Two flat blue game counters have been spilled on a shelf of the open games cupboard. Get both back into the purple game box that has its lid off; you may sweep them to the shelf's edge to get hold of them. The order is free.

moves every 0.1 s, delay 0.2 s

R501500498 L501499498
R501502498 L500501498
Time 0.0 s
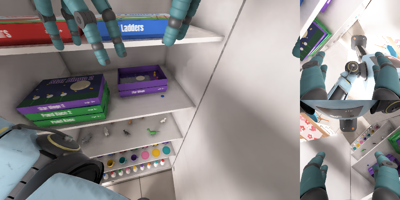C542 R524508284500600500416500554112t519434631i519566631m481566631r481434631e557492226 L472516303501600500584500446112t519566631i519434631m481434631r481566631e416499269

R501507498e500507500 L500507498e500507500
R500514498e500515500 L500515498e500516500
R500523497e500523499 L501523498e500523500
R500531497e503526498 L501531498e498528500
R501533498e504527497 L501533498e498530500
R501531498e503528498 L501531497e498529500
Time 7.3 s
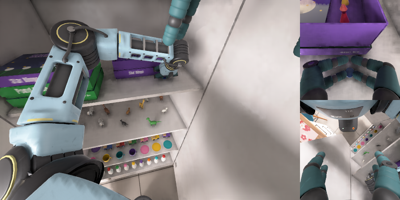C542 R524508283500600500416500554112t519434631i519566631m481566631r481434631e556492226 L520575384488574567598499519001t519508609i519491609m481486609r481513609e454523326

Lt500499498i500502498m500503499r500497499
Li500503497m500504499r500496499
hold
L500502499
L500499499r500496498
L500494499e499501501
L495480498502501501500e493497498
L487464496503501501500e485491495
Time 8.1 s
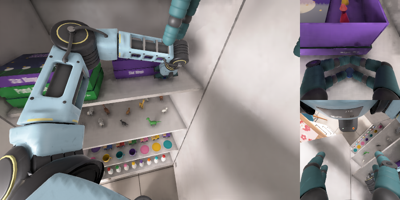C542 R524508283500600500416500554112t519434631i519566631m481566631r481434631e556492226 L520575384487574566598499519000t519506608i519493608m481486609r481513608e454523325

L477449492505501501500e475485490
L469440490507501501500e469483487
L461440493508501501500e463486486
L454444500508501502500e459492486
L447457512506500502500e456501488
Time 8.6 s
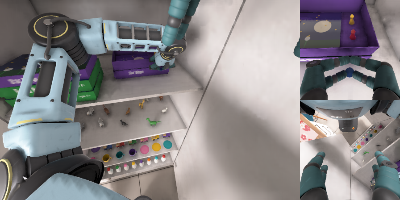C542 R523508283500600500416500554112t519434631i519566631m481566631r481434631e556492226 L511557382488569572599499517000t519506608i519493608m481486609r481513608e444518322

L441472524505500502500e456510491
L438485532504500501500e457518494
L438493536504500501500
L446497533504500501500
L456498527
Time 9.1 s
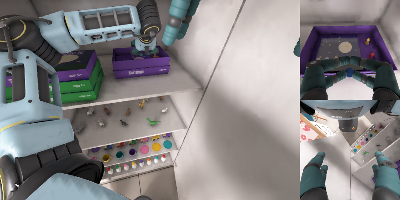C542 R524508283500600500416500554112t519434631i519566631m481566631r481434631e556492226 L489546391488564576599499516000t519506608i519493608m481486609r481513608e426522318

L471499517
hold
hold
hold
hold
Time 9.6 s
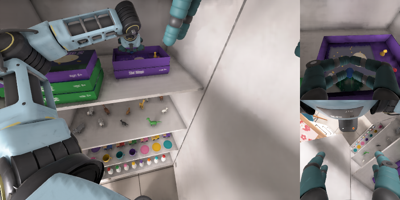C542 R524508283500600500416500554112t519434631i519566631m481566631r481434631e557492225 L477545399488562578599500516000t519506608i519493608m481486609r481513608e420526316

hold
hold
hold
L501498497
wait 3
L501500500
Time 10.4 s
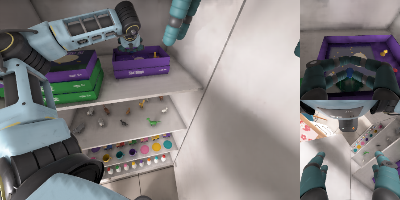C542 R524508283500600500416500554112t519434631i519566631m481566631r481434631e557492225 L477545399487562578599500516000t519506608i519493608m481486609r481513608e420526316

L503507510
L507515523498499500500
L510526535497499500500
L511532541497499499500e529505518
L508534533498499499500
